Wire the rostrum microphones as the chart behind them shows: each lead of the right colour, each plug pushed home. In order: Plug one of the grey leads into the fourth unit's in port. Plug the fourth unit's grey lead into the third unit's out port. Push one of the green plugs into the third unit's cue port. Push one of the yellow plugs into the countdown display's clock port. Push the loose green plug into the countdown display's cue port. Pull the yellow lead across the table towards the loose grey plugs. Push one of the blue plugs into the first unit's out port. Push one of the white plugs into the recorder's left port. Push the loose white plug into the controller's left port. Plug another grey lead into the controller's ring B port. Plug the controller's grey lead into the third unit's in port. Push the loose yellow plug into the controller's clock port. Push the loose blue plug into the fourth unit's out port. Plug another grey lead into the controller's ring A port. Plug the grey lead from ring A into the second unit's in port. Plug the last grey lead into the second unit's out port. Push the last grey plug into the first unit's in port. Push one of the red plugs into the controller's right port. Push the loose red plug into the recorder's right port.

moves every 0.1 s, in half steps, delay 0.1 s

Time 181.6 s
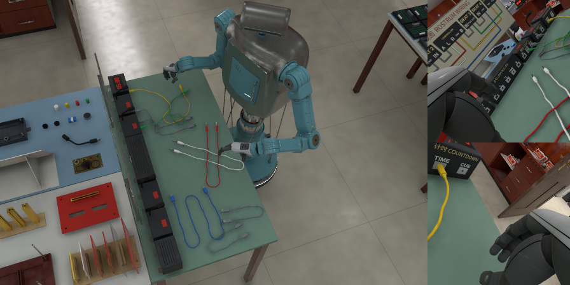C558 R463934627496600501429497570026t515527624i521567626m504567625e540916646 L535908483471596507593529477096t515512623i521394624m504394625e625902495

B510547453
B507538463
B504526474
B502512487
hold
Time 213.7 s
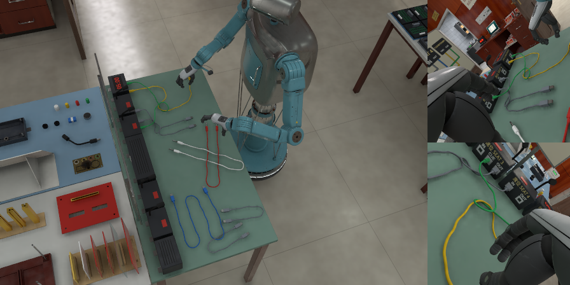C558 R481931617496600509407500462027t515526624i521568626m504567625e534909684 L516908528475596516581529449096t515512623i521394624m504394625e608902514

hold
hold
hold
hold
hold
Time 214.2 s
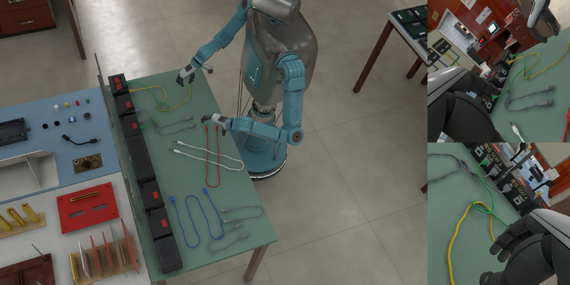C558 R481930617496599509407500462027t515526624i521568626m504567625e534909684 L516908528475596516581529449096t515512623i521394624m504394625e608902514

hold
hold
hold
hold
hold
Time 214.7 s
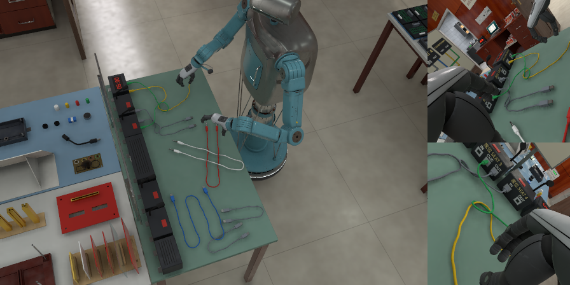C558 R481930617496599509407500462027t515526624i521568626m504567625e534909684 L516908528475596516581529449096t515512623i521394624m504394625e608902514

hold
hold
hold
hold
hold
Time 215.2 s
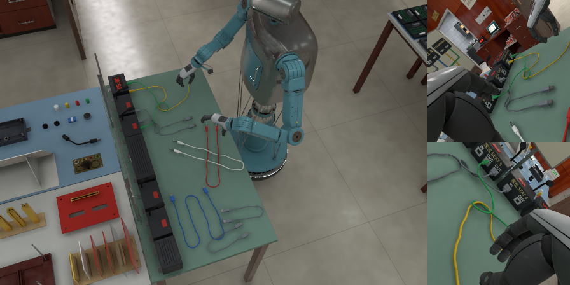C558 R481930617496599509407500462027t515526624i521568626m504567625e534909684 L516908528475596516581529449096t515512623i521394624m504394625e608902514

hold
R510504528502516501500
R523510559503532502500
R532512580503542502500
R535514587503546502500e545508540
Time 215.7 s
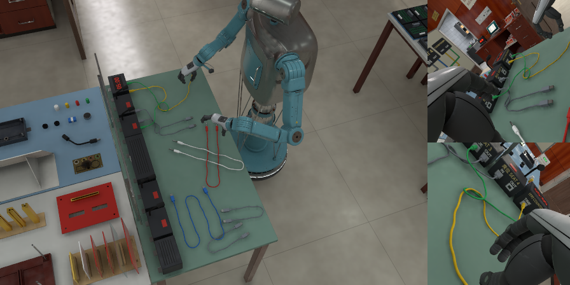C558 R485932628497599511402499481027t515526624i521568626m504567625e540911689 L516908528475596516581530449096t515512623i521394624m504394625e608902514

R531514582505542503500
R526512568506536502500
R516506540504522501500
hold
R499500502
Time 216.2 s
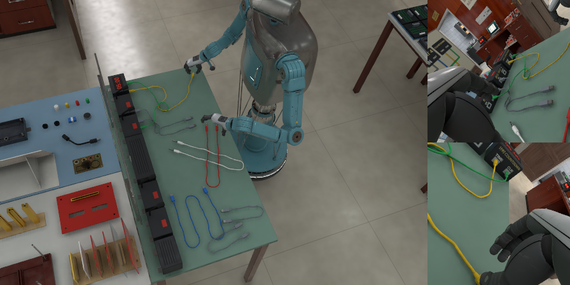C558 R491934642499599514400498506027t515526624i521568626m504567625e548912695 L516908528475596516581530449096t515512623i521394624m504394625e608902514

hold
hold
B502504503
B506510508
B510518513
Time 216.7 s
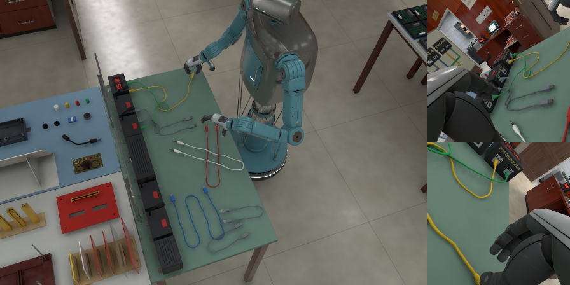C558 R490934639499599515400498505027t515526624i521568626m504567625e546912692 L517907526475596515581529449096t515512623i521394624m504394625e609902512

B513526518
B517533523
B520538527
B522544531
B524549535
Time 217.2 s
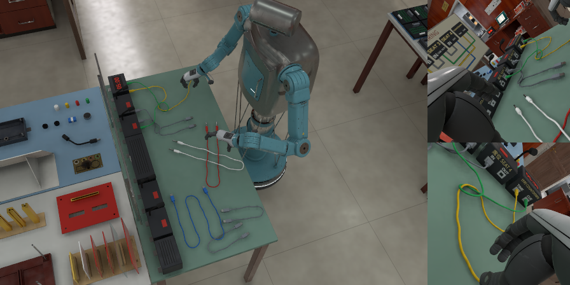C558 R485934608498599515400498496027t515526624i521568626m504567625e537912666 L523908497474596513586529457096t515512623i521394624m504394625e616902492

B526554538
B528557540
B529559541
B529561543
B530562543
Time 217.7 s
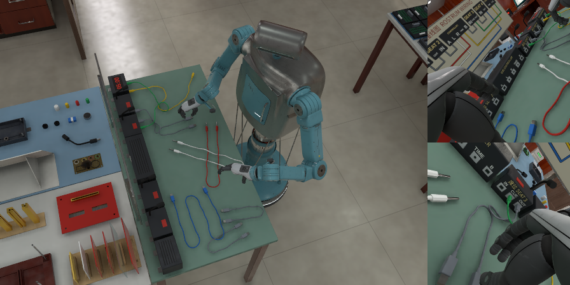C558 R485934555495599514402498480027t515526624i521568626m504567625e527912620 L540908451472596509591529471096t515512623i521394624m504394625e632902461

B530561543
B529560542
B528558541
B527555539
B525551536
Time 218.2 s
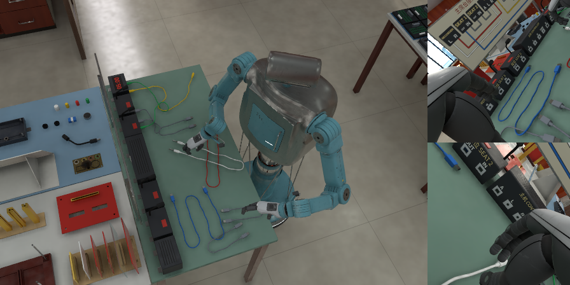C558 R494934500493599513407498464027t515526624i521568626m504567625e524912572 L564908407471596504595530486096t515512623i521394624m504394625e654902432

B522546533
B520540529
B518534524
B515528520
B511521515
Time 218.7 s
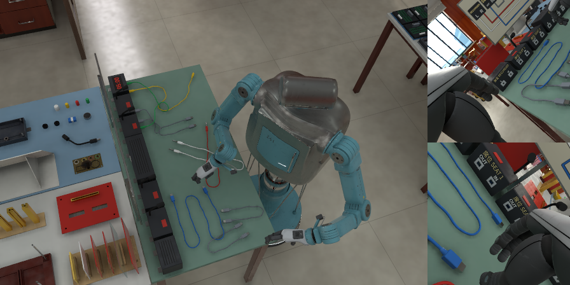C558 R504934466492599513411498455027t515526624i521568626m504567625e526912540 L584908381470596501595530497096t515512623i521394624m504394625e670902416

B507514510
B503506505
hold
hold
hold
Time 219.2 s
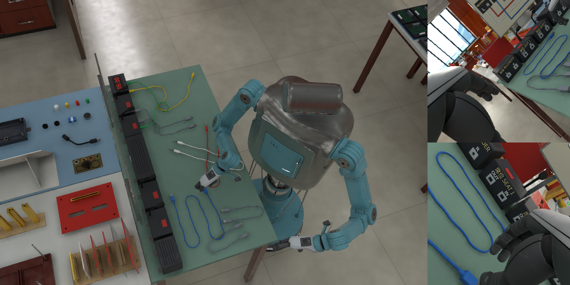C558 R506934461491599512412498453027t515526624i521568626m504567625e527912535 L588908377471596501596529498096t515512623i521394624m504394625e673902413

hold
hold
hold
R501524506500502500500
R503550509500504500500
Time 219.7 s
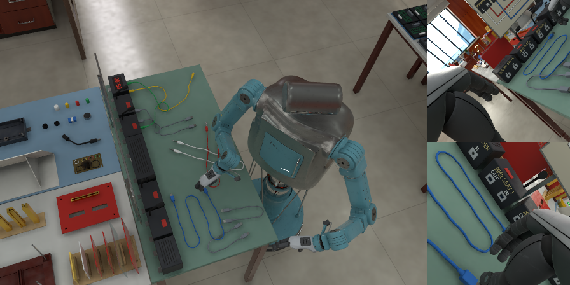C558 R506936461491599512411498453027t515526624i521568626m504567625e528912536 L588908377471596501596529498096t515512623i521394624m504394625e673902413

R504560512500504500500
R502556508500504500500
R501544503
R502532501
R502516501
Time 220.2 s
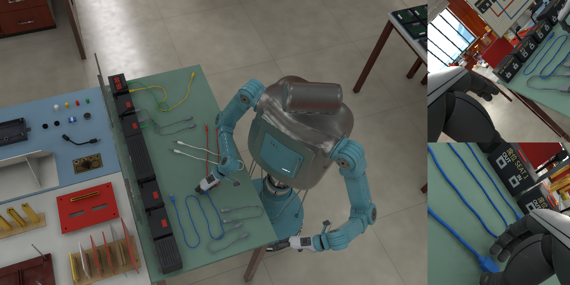C558 R507949463492599513410498456027t515526624i521568626m504567625e531913540 L588908377471596501596529498096t515512623i521394624m504394625e673902413

hold
hold
R500504500t500503500i500497500m500497500
Rt500505500i500495500m500495500
Rt500506500i500495500m500495500
Rt500505500i500494500m500495500
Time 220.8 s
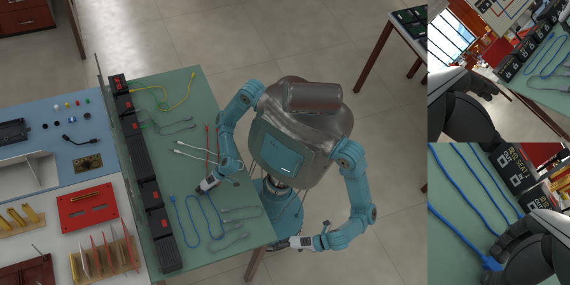C558 R506949463491599512410497456020t515530624i521566626m504563625e531913541 L588908377471596501596529498096t515512623i521394624m504394625e673902413

Rt500504500i500493499m500495500
R503504502501500498500t500504500i500492499m500495500
Rt500499500i500492500m500499500
Rt500503499i500498499m500498499
Rt501511497i499494498m500496498
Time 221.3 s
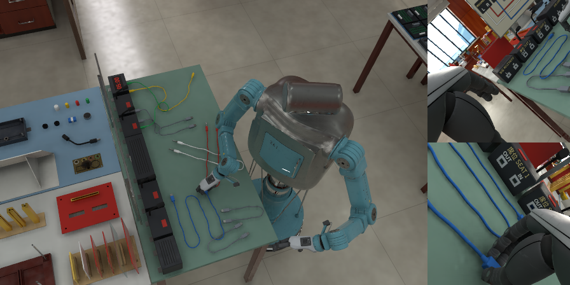C558 R506949463491599512410497456014t515531625i521560627m504560626e532913541 L588908377471596501596529498096t515512623i521394624m504394625e673902413

Rt502518494i499491495m500494497
Rt502519493i499489495m500494497
Rt502519493i500488495m500493497
Rt501518494i500488496
hold
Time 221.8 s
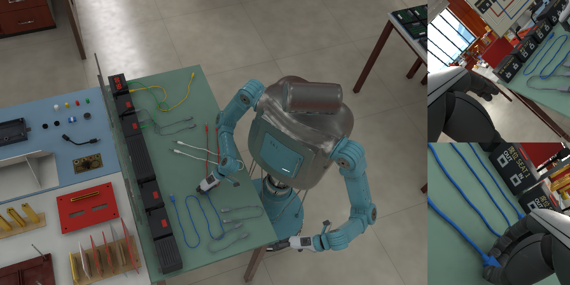C558 R507949463492599512410498456011t515534624i521560625m504559625e532913541 L588908377471596501596529498096t515512623i521394624m504394625e673902413

R502500497t502521492i499486495m501492497
R512486479501496498500t502524490i499484494m501491496
R518468459500490500500t502525490
R507446454500474500500e472496464
R493436457501458498500m500490496e448484477
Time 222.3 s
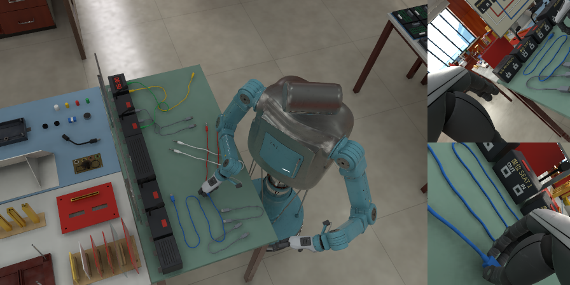C558 R509943456491599512415498448010t515534624i522559625m504559625e530913535 L588908377471596501596529498096t515512623i521394624m504394625e673902413

R479452457501448498500
R471476451501444498500
R466492448503444499500
R464498446503444499500
R463500448501444498500
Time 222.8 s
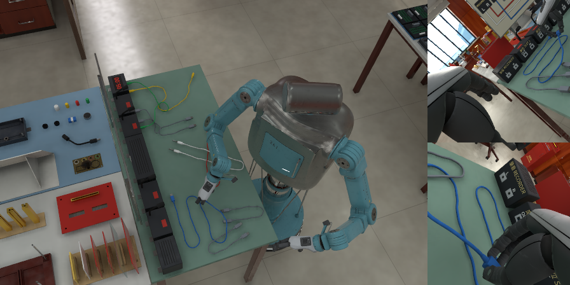C558 R502936443486599509450501413010t515534624i522559625m504559625e515906530 L588908377471596501596529498096t515512623i521394624m504394625e673902413

R463502448501442498500
R464502446500442500500
R462502445500444500500
R459504446500444500500
R454508447500442500500
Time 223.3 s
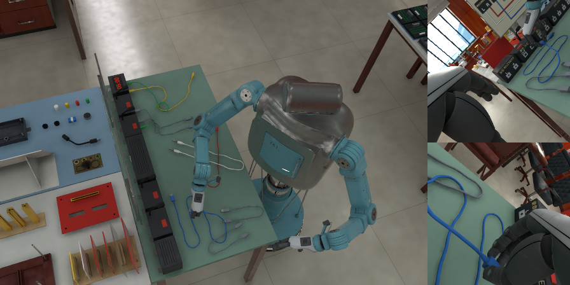C558 R492937428483599502501503400010t515534624i522559625m504559625e502897522 L588908377471596501596529498096t515512623i521394624m504394625e673902413

R444518447500444500500
R436526449500450500500
R443526463500464500500
R459522479499480502500t504525490
R478514493499490502500
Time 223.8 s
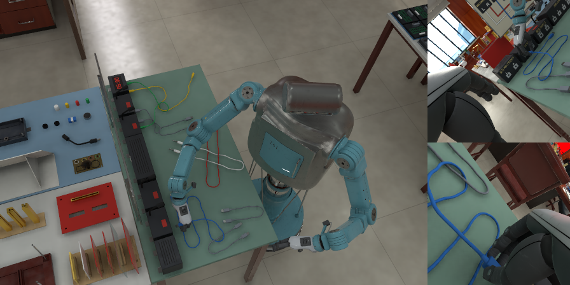C558 R478943417483599497538503408010t515534624i522559625m504559625e498888506 L588908377471596501596529498096t515512623i521394624m504394625e673902413

hold
R500500500
hold
hold
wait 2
R499500502
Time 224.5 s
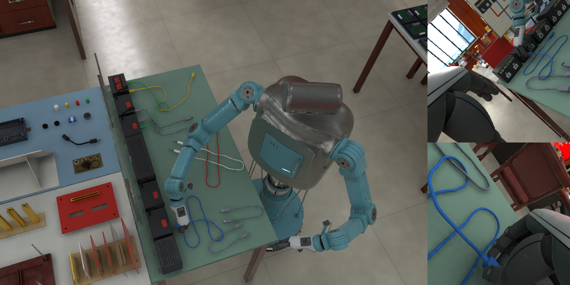C558 R477943417483598496539503408010t515534624i522559625m504559625e498888505 L588908377471596501596529498096t515512623i521394624m504394625e673902413

hold
hold
hold
R498500499500508500500
R495500497499514502500
R492500497
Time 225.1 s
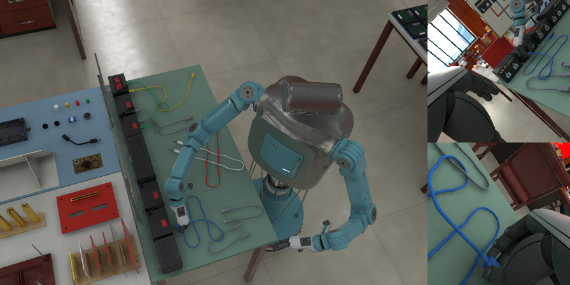C558 R476943417483598496536503407010t515534624i522559625m504559625e499889506 L588908377471596501596529498096t515512623i521394624m504394625e673902413

R494500498
R494500498
R495500497
R493500495
R492500497
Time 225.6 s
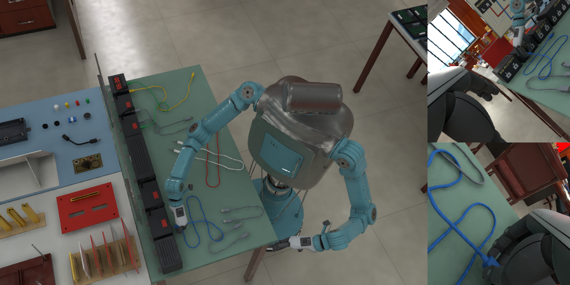C558 R475943416482598496534503406010t515534624i522559625m504559625e499888505 L588908377471596501596529498096t515512623i521394624m504394625e673902413

R492500497
R491500499
hold
hold
R498500503
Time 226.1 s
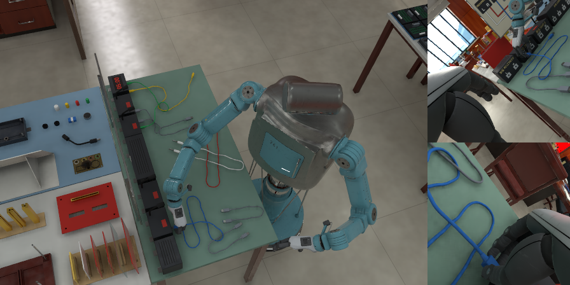C558 R474943415482598496534503406010t517534624i522559625m504558625e499888504 L588908377470596501596530498096t515512623i521394624m504394625e674902413

R504500505t500525490
R510500507
R514500505
hold
hold
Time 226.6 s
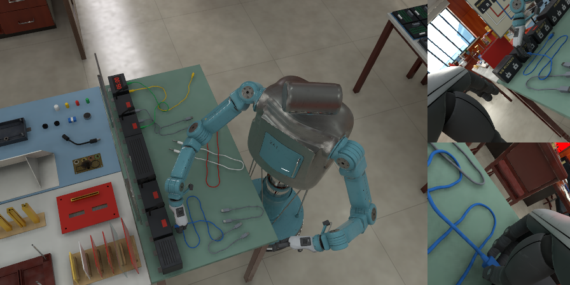C558 R476943416482598496534503406010t515534624i522559625m504559625e499889506 L588908377471596501596529498096t515512623i521394624m504394625e673902413

hold
R498500499496500502500
R496500499495500504500
R494502498
R492500497
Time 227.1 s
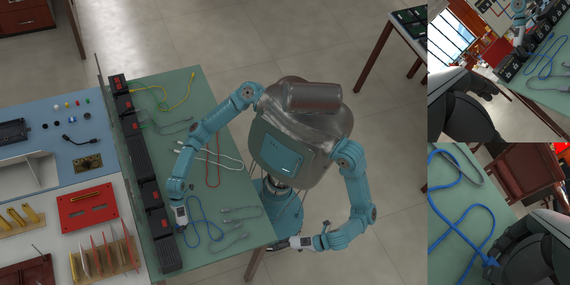C558 R475943416480598494534501406010t515534624i522559625m504559625e499889507 L588908377471596501596529498096t515512623i521394624m504394625e673902413

R492500497
R492500497
R492500497
R489500498
hold
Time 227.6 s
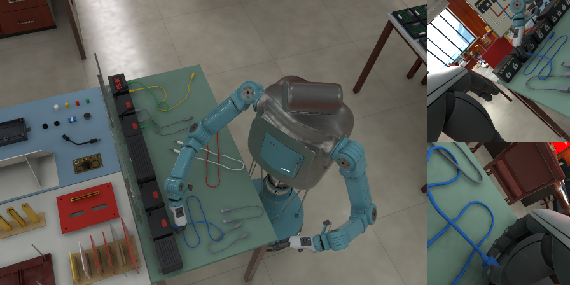C558 R474943415481598494534501406010t516534624i522560625m504559625e499888505 L588908377470596501596530498096t515512623i521394624m504394625e674902413

R491498499499502502500
hold
hold
R496500502
R502500504
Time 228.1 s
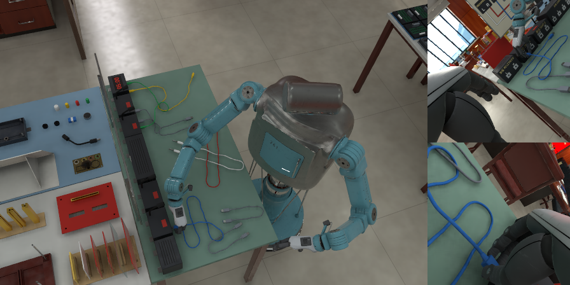C558 R474943415481598494533501406010t517534624i522560625m504558625e499889506 L588908377470596501596530498096t515512623i521394624m504394625e673902413

R507500505
R511500505
hold
hold
hold
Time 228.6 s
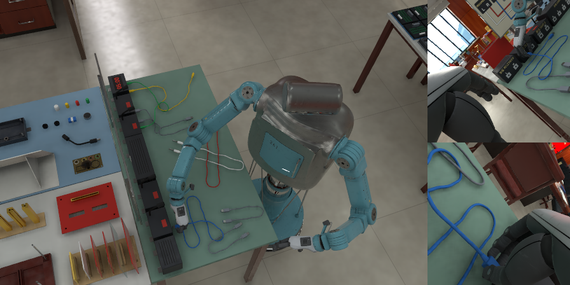C558 R476943416480598494533501406010t516534624i522559625m504559626e499889508 L588908377471596501596529498096t515512623i521394624m504394625e673902413

R498500499502492497500
R499500497505486496500
R499500497
R498500499501496498500t501525490m501490495
R496498499502500494500
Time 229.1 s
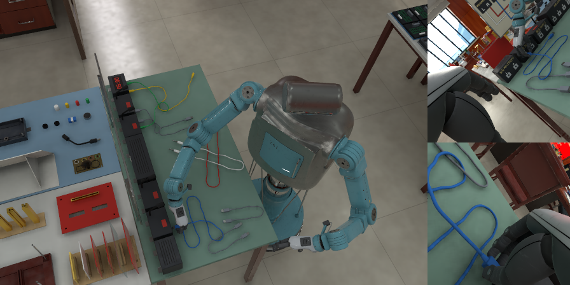C558 R475943416482598495539502408010t515534624i522559625m504559626e498888505 L588908377471596501596529498096t515512623i521394624m504394625e673902413

R492498497503500492500
R492498497
R494500498499500502500
R494502498498500506500
R494502498497500508500
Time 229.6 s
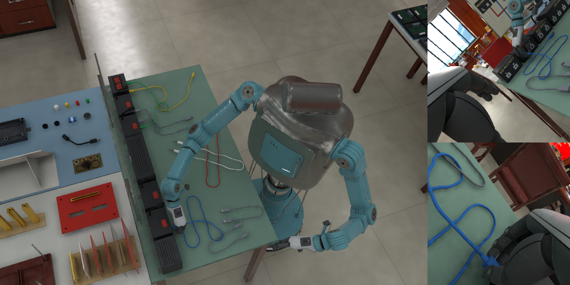C558 R474943416484599496539502408010t515534624i522559625m505559625e498887503 L588908377471596501596529498096t515512623i521394624m504394625e673902413

hold
hold
hold
R491498499498500506500i498483493
R487498498495500511500t501526489
